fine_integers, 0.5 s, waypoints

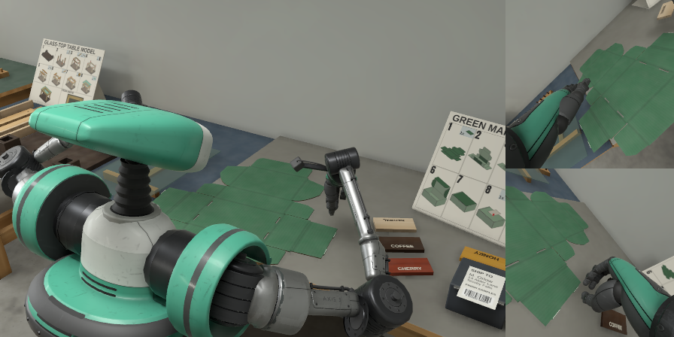R 599 -156 911, 1 1 -100, 91 41 1, 10, tips 15 35 124, 23 61 125, 6 61 125, -10 41 66, -22 39 59. L 463 262 978, -5 1 -100, -100 7 5, 28, tips 56 -104 74, 26 -140 101, 5 -154 102, -17 -145 97, -40 -123 86. Base. Camera -417 -610 1629, 72 50 -48, 56 -83 -2
59925,-15621,91082,17089,26295,188,1043,1543,3508,12394,2333,6050,12518,650,6052,12474,-958,4052,6561,-2153,3910,5940,46296,26204,97820,21174,-22762,-649,2824,5572,-10382,7426,2607,-14047,10077,457,-15365,10158,-1750,-14467,9734,-3997,-12273,8571,0,0,0

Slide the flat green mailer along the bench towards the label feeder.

66483,-9203,86834,17049,26133,688,0,1543,4454,12188,2300,5395,12396,627,5518,12353,-955,4040,6460,-2104,3913,5814,49735,32537,87901,19670,-23466,-1354,2833,5577,-10378,7428,2636,-14321,9714,484,-15342,10178,-1746,-14482,9691,-3984,-12394,8352,-11,-8,0
